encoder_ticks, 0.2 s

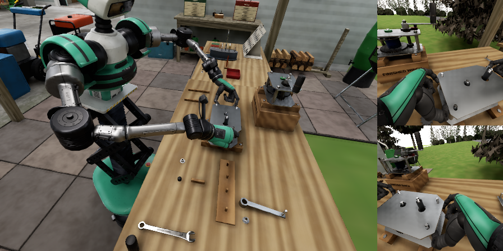R joints 76 47 -78 85 -83 34 -149, 612 -85 945, -10 67 -74, 99 16 2, 39, tips 15 10 115, 15 84 115, 6 44 74, -10 40 66, -22 39 59. L joints 90 59 -94 108 55 -36 89, 580 122 957, 12 -60 -79, -98 -18 -2, 40, tips 15 -10 117, 16 -87 119, 6 -44 74, -10 -40 66, -21 -39 60. Torso joints 255. Base. Camera 662 -687 1447, -24 74 -62, 93 35 5
2918,2587,1164,3019,1106,2436,348,39,15,10,115,15,84,115,6,44,74,-10,40,66,-22,39,59,3071,2720,976,3273,2671,1640,3060,40,15,-10,117,16,-87,119,6,-44,74,-10,-40,66,-21,-39,60,255,0,0,2048

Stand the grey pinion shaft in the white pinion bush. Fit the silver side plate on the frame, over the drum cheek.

2916,2587,1165,3020,1110,2438,341,38,15,10,115,18,81,116,6,44,74,-10,40,66,-22,39,59,3069,2723,976,3275,2673,1646,3054,41,18,-9,117,18,-87,120,6,-44,74,-10,-40,66,-21,-39,60,255,0,0,2048
